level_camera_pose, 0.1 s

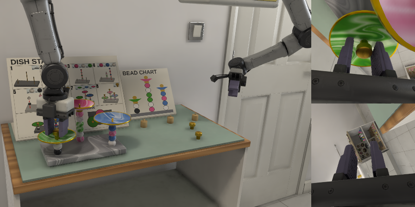R 352 334 1341, -26 44 -86, 13 90 42, 26. L -277 376 902, -1 100 0, 98 1 -20, 33. Base. Camera 1304, 2 29 96, 100 -5 0
R588583585474544414513590542026 L431594476499600500598501480033 B500500500

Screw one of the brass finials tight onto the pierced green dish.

L431594476500600500596500526033
